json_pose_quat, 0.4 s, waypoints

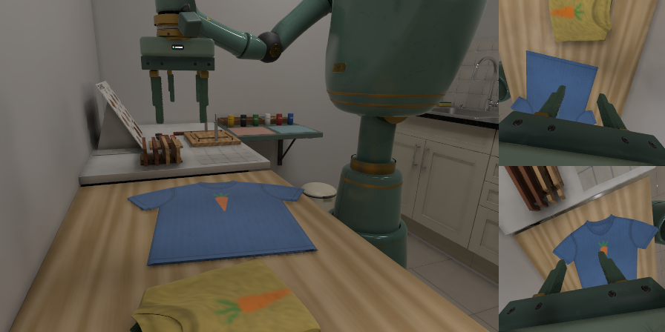R 531 -152 275, 0 0 -100, -100 9 0, 60. L 567 228 274, 0 0 -100, 100 -9 0, 60. Base. Camera 601 772 347, -26 -92 -29, -96 27 2
{"right": {"position": [0.531, -0.152, 0.275], "rotation": [0.002, -0.675, 0.738, 0.000], "gripper": 0.060}, "left": {"position": [0.567, 0.228, 0.274], "rotation": [0.001, -0.739, -0.674, 0.001], "gripper": 0.060}, "base": [0.000, 0.000, 0.000]}

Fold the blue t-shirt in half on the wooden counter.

{"right": {"position": [0.530, -0.152, 0.166]}, "left": {"position": [0.566, 0.228, 0.166], "rotation": [0.002, -0.738, -0.675, 0.001]}}
